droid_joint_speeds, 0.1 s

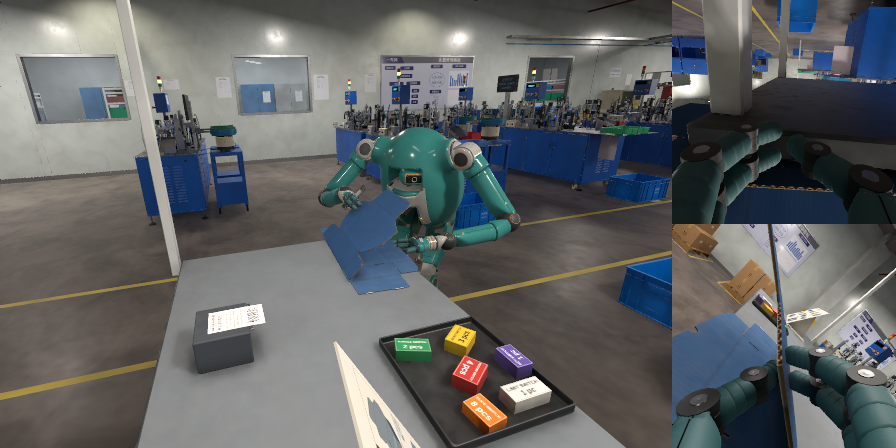R joints 44 42 -30 125 19 -23 66, 525 -3 915, 66 76 0, 49 -42 76, 0, tips 0 -7 143, 12 8 145, -12 9 146. L joints 19 42 -23 113 -23 4 -34, 499 124 766, 76 -65 -1, 65 76 0, 4, tips 0 11 145, 12 -10 146, -12 -10 147. Torso joints 381. Base. Camera 1603 712 1304, -75 -58 -33, -60 80 -3

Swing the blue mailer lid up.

[-0.07, -0.05, -0.03, -0.02, -0.14, 0.09, -0.10, 1.00, 0.000, 0.000, 0.000, 0.000, 0.000, 0.000, 0.000, 0.000, 0.000, 0.00, 0.00, 0.00, 0.00, 0.00, 0.00, 0.00, 0.97, 0.000, 0.000, 0.000, 0.000, 0.000, 0.000, 0.000, 0.000, 0.000, 0.000, 0.000, 0.000, 0.00]
